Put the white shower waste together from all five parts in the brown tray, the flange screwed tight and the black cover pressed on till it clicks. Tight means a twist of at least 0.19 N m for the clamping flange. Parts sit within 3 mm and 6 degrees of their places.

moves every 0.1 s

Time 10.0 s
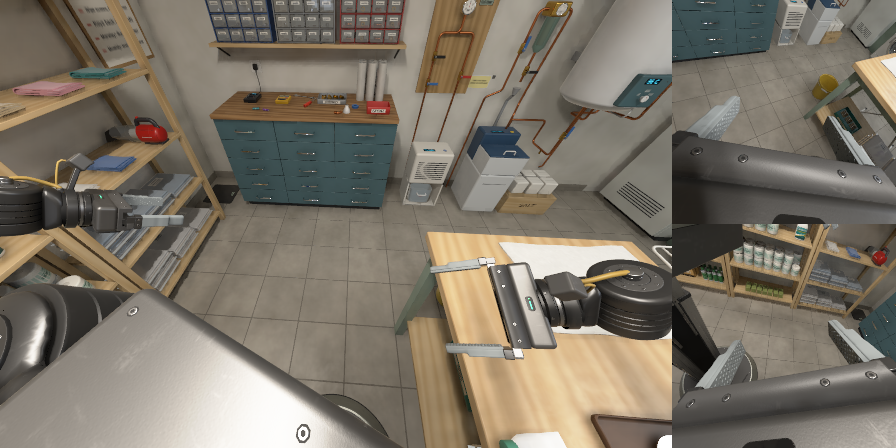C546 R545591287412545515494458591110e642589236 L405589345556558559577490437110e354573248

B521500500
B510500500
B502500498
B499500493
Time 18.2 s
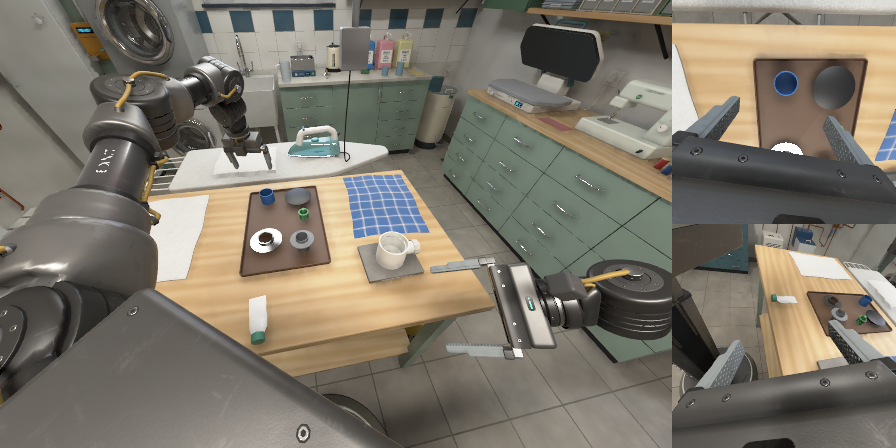C546 R545591287412545515494458591110e642589237 L429609424501598520600500495110e417537350

hold
hold
L501508501500500500478
L502518503500500500460
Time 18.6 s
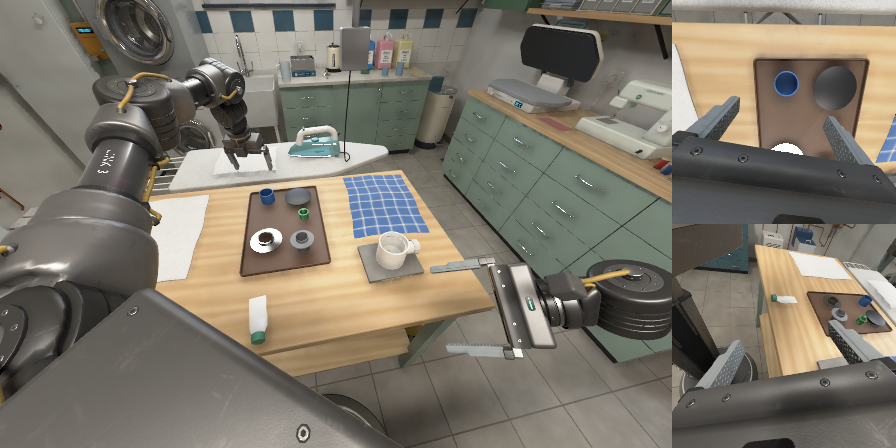C546 R545591287412545515494458591110e642589237 L429611424501598520600500495110e417537351

L502531506500500500460
L503539508500500500460
L503544509500501500460
L504542508501501500460
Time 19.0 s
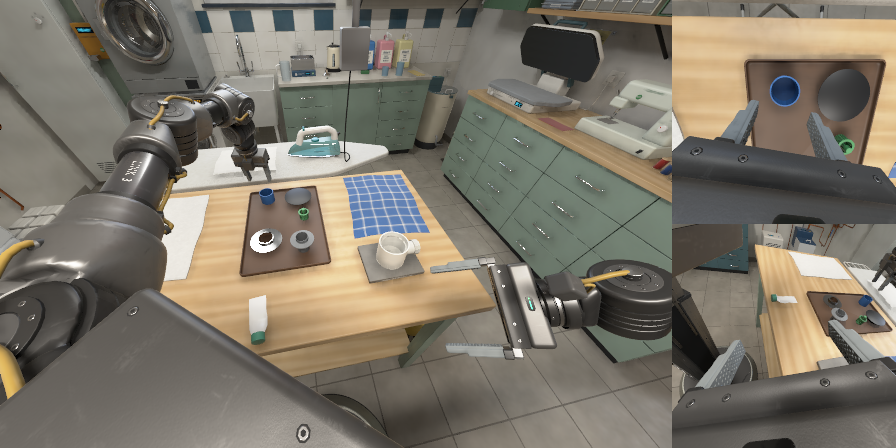C546 R545591287412546515494458591110e643589237 L430626427501598520600500495057e422546353

L502532506501500500460
L501521504501500500464
L500510502
hold
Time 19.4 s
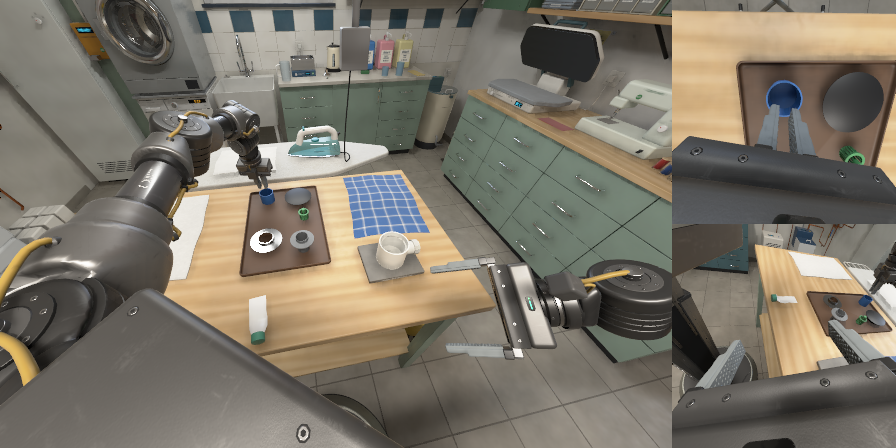C546 R545591287412546515494458591110e643589237 L431634429501598521600500494014e426552354

hold
L500500500
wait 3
L501499500
hold
hold
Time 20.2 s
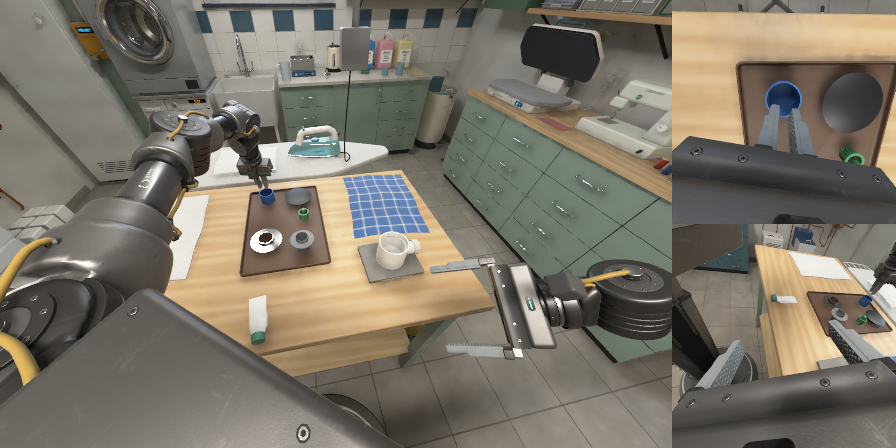C546 R545591287412545515494458591110e643589237 L431634429501598521600500494014e426552354

hold
L500510505
L500520509
L500528509
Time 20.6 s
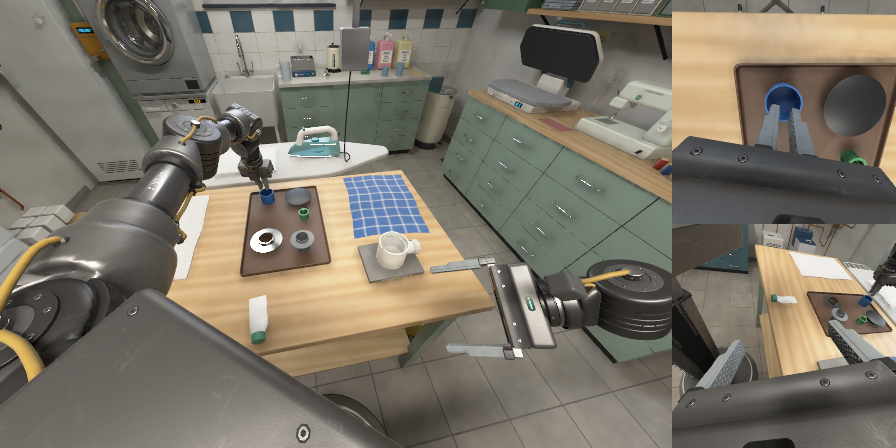C546 R545591287412546515494458591110e643589237 L431636430501598521600500494014e432556355

L501529506
L500523502500500500500
L499515500500500500508
hold
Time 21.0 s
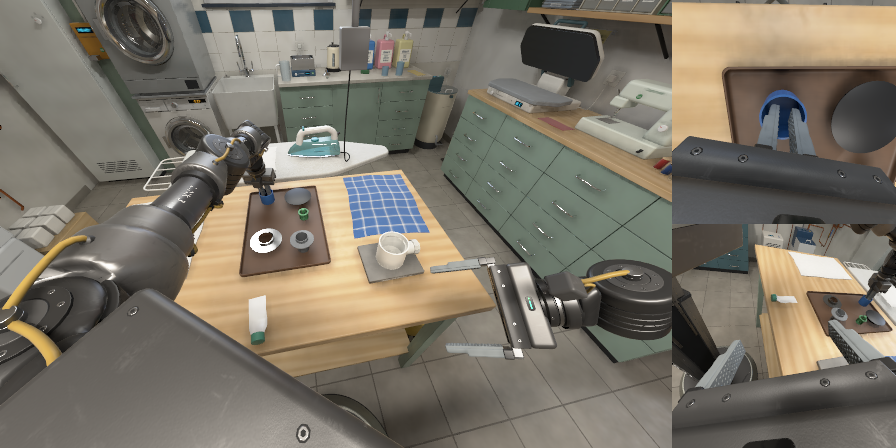C546 R545591287412545515494458591110e642589236 L431646431501598520600500494014e439566355

hold
hold
L500500500500500500509
L500500500
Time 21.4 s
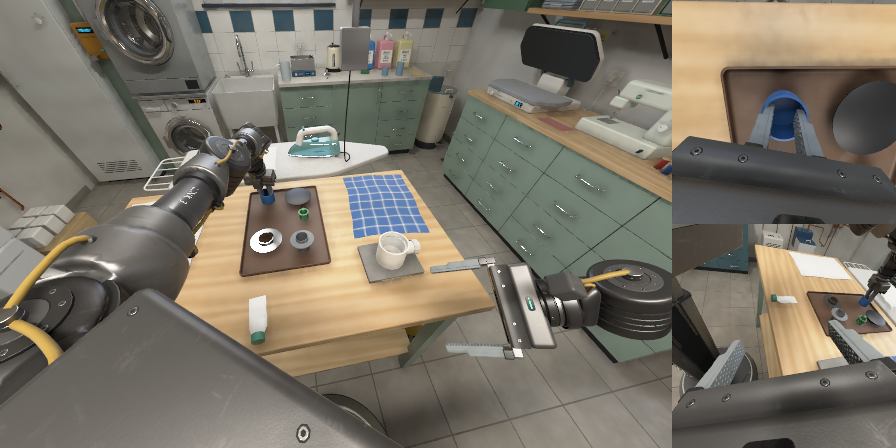C546 R545591287412545515494458591110e642589237 L431647432501598521600500494027e439566355

hold
hold
hold
hold
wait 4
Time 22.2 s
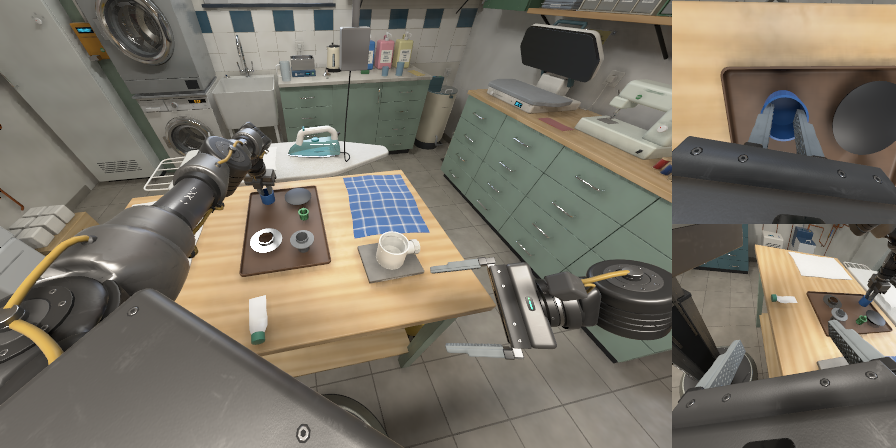C546 R545591287412545515494458591110e642589237 L431647432501598521600500494028e439566355

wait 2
L500498500
L500489500
L500477500
L500462500
